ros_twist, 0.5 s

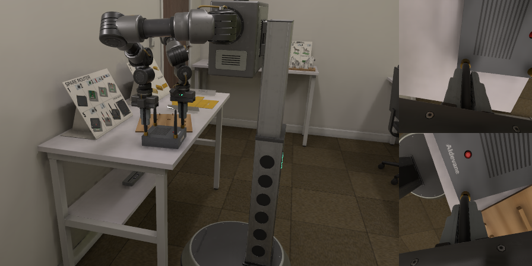R 306 -43 113, -1 0 -100, 100 1 -1, 12. L 430 109 113, 0 0 -100, -100 0 0, 12. Base. Camera -197 1456 596, 25 -91 -34, -96 -28 2

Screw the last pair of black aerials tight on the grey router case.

right_twist: {linear: {x: 0.000, y: 0.000, z: 0.000}, angular: {x: 0.00, y: -0.01, z: 0.00}}
right_gripper: {position: 0.034}
left_twist: {linear: {x: 0.000, y: 0.000, z: 0.000}, angular: {x: 0.00, y: -0.01, z: 0.00}}
left_gripper: {position: 0.033}
cmd_vel: {linear: {x: 0.000, y: 0.000}, angular: {z: 0.000}}
